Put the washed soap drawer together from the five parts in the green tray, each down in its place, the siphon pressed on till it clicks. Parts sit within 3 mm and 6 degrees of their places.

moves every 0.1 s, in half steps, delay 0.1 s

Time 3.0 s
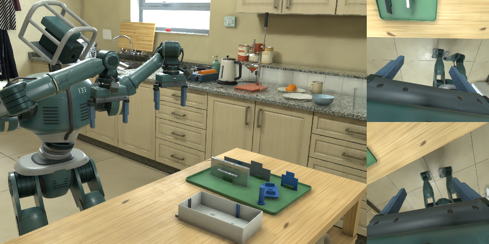C515 R441589568501600500420501440110e385559525 L491585616499600500421499439110e485539689

hold
B501501502
B503504508
B505508515
B508513523
B510517531
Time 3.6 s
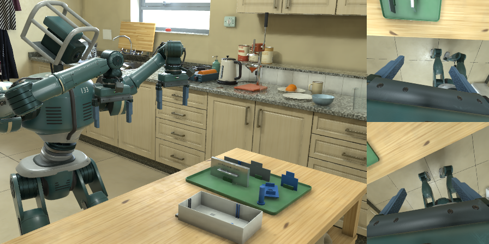C515 R446589570501600501422501438110e389559525 L494585619500600500422499437110e486539692

B512521538
B515524544
B517527550
B518530555
B519533559
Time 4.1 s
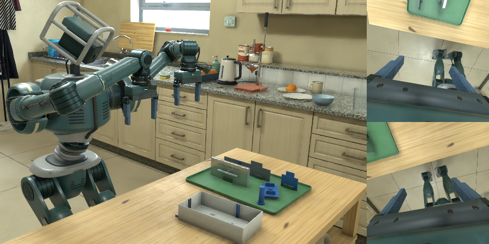C515 R470589585501600501433501426110e419559530 L509585641500600499434499425110e489539709

B520535563
B521537568
B521538569
B522539570
B522539571
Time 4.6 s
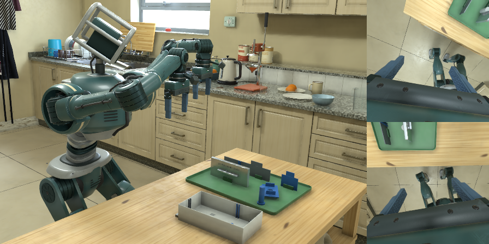C515 R500589613500600501453501411110e463559548 L524585678500600499455499411110e487539738

B522539571
B522539571
B522538568
B521536566
B520534562
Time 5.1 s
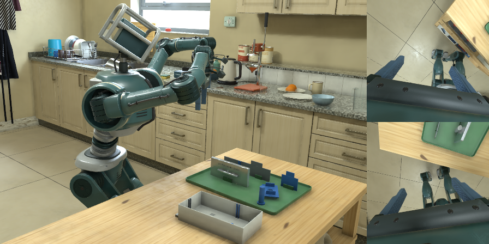C515 R523589651500600501478501402110e505559578 L530585719500600499480499402110e478539768

B518532558
B517529553
B516526548
B514522541
B511518534
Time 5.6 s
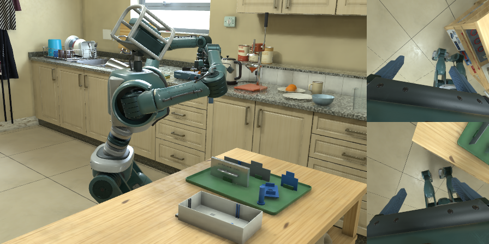C515 R534589684500600501499501400110e532559610 L527585752500600499500499400110e465539790

B508514526
B506511519
B504506511
hold
hold
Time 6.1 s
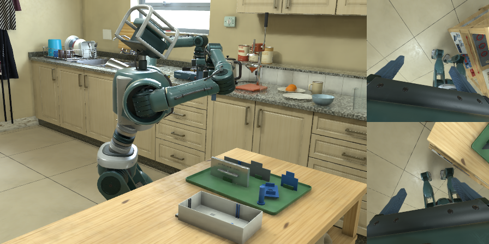C515 R536589696500600501507501400110e542559625 L523585764500600499508499400110e458539798

hold
hold
R501502498500500500495
R508508479500506500500e500494472
R518516457500512500489e497484445
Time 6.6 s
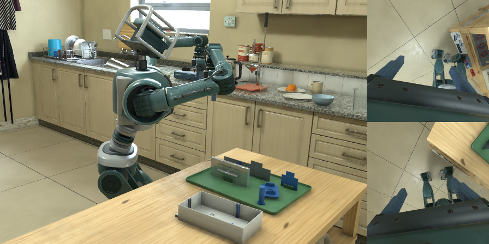C515 R536589695500600501506501400105e542559625 L523585763500600499508499400110e458539798

R529524431500518500500e490474418
R537530410500524500489e484474398
R540534401500528500500e483494395
R542536397500530500489e483516399
R541538399499528502500e480528407
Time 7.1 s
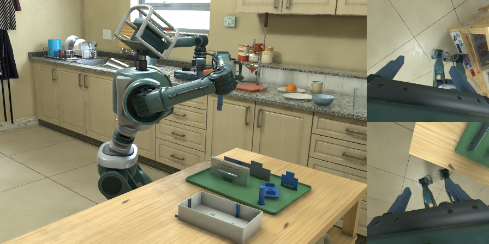C515 R545597673501600501485501401081e539555602 L523585763500600499508499400110e458539798

R542536397499528502489e475532409
R540536396500528500500e469530415
R540536396498528499489e463526420
R540538396498528499500
R541538399500528500489
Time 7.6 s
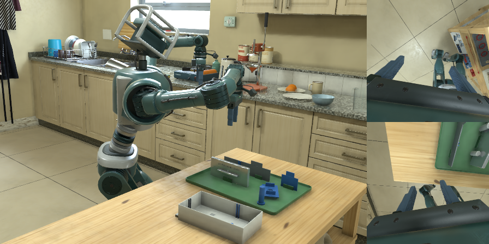C515 R557607645500600501459501409057e531563577 L523585763500600499508499400110e458539798

R542538397500530500500
R541538399498528499490
R540542405498526499500
R534546415500524500500
R524550440500518500500
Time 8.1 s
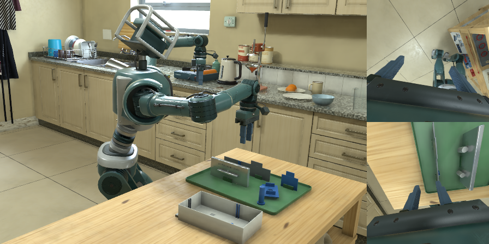C515 R567618618501600501437501423038e520571562 L523585763500600499508499400110e458539798

R513548466498510499500
R505532487
R502514497500500500503
R502504501500500500500
R502502501500500500496
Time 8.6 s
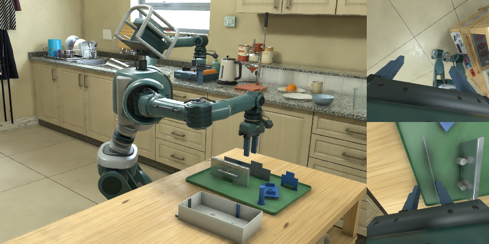C515 R570627611501600501432501427041e516576558 L523585763500600499508499400110e458539798

hold
hold
hold
hold
R488514493e489500491
R480530486500498500491e480504483
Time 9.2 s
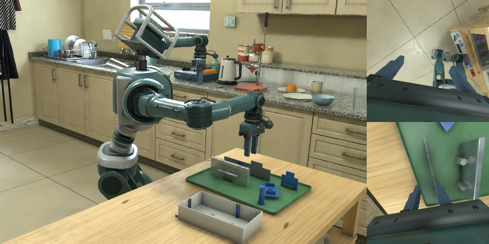C515 R570628611501600501432501427036e517576558 L523585763500600499508499400110e458539798

R483544485
R489550491500498500486
R495544497
R498528499
R498514499
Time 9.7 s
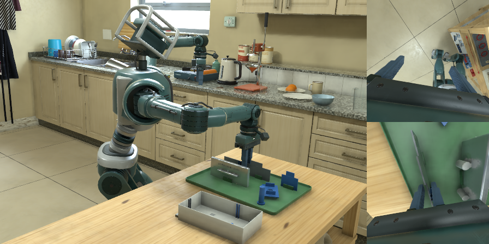C515 R567639609501600501433501426018e513579556 L523585763500600499508499400110e458539798

hold
hold
R500498500500500500482
hold
hold
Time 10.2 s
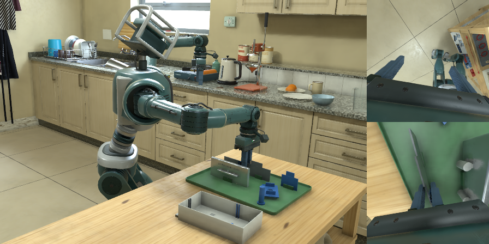C515 R566640608501600501433501426011e513580556 L523585763500600499508499400110e458539798

hold
R500498500
R502486501
R502470501
R500444500
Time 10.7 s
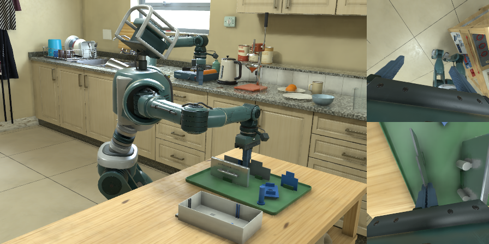C515 R567638609501600501433501426002e513579556 L523585763500600499508499400110e458539798

R500424500
R500420500
R502430501
R502458501
hold
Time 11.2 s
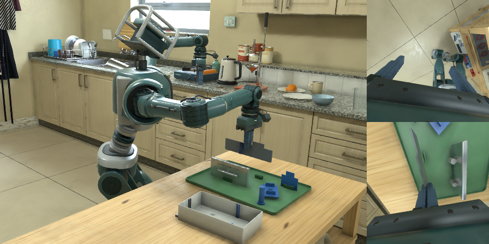C515 R567619609501600501433501426002e513574556 L523585763500600499508499400110e458539798

hold
hold
hold
R493500477500520500500e482496487
R482500452500544500500e465498477
R473500431500562500500e448502467
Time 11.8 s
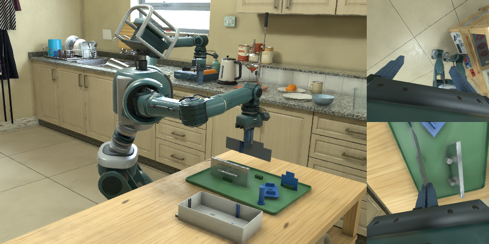C515 R566618605501600500425501434002e512573555 L524585764500600499508499400110e458539798

R472500418500574500500
R468500412500580500500
R467502411499580502500
R467500411499580502500
R468500409498580499500
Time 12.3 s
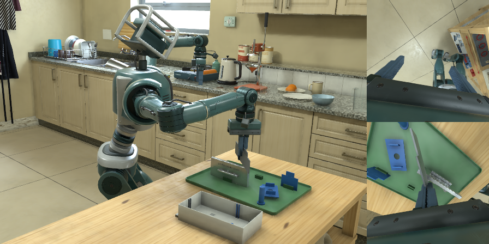C515 R557619583501600500400501499002e495576546 L523585763500600499508499400110e458539798

R468500409498580499500
R468500409500580500500
R467500413500580500500
R467498413499580502500
R468498412497580501500
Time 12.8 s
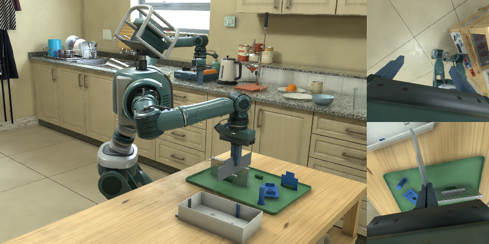C515 R548619558501600500428501569002e478580541 L523585763500600499508499400110e458539798

R468500412498580499500
R468500412500580500500
R468498412500578500500e474510501
R468498412498580499500e480510502
R468500412497580501500e486508501
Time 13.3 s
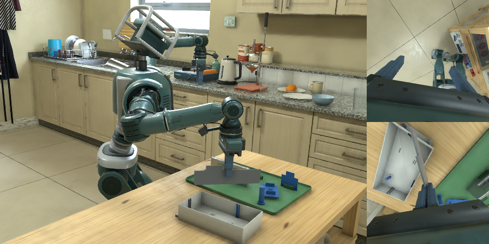C515 R540618534500600499495501600002e467582541 L523585763500600499508499400110e458540798

R468504412499580502500e488504500
R470510417500576500500e493502500
R478524438498556499500e490504501
R486534464498532499500
R495526485497514501500
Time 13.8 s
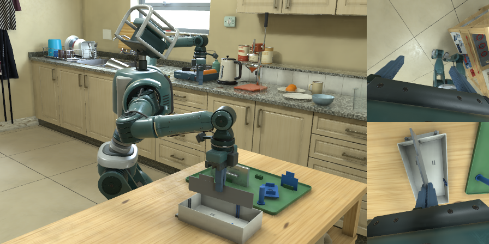C515 R532622513499600499556501583002e464584541 L523585763500600499508499400110e458539798

R500510496
R500502500500500500500
hold
hold
hold
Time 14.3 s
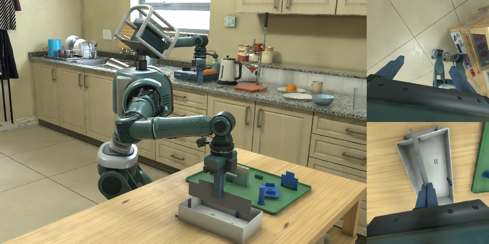C515 R531625512499600499560502580002e463584541 L523585763500600499508499400110e458539798

R504510500
R506518501
R504520500
R500518500501498498500
R498520499
